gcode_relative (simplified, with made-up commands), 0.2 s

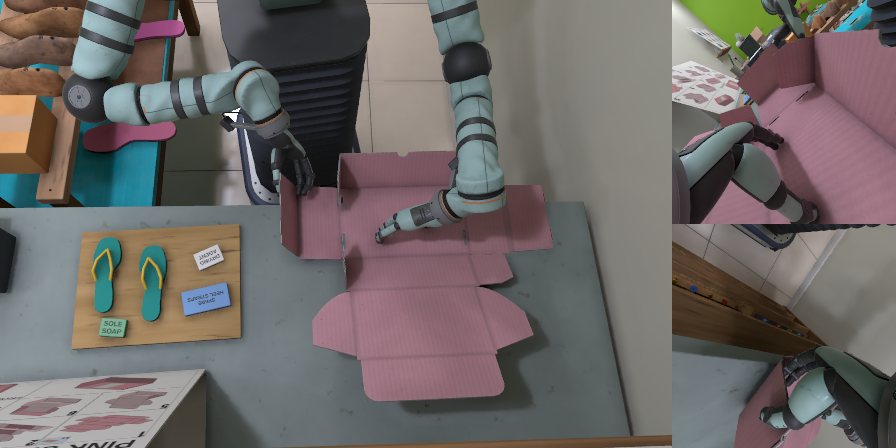R 453 -72 55, 93 -13 -34, -14 73 -67, 40, tips 13 13 104, 18 65 105, 3 65 105. L 557 133 13, 0 -2 -100, -7 100 -2, 81, tips 13 6 102, 18 -89 104, 3 -90 105. Base. Camera 857 -96 981, -33 10 -94, 18 98 4

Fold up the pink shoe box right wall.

T1 G91 G1 X-1.7 Y-1.0 Z-1.0 A2.8 B-0.3 C-1.0 S39.4
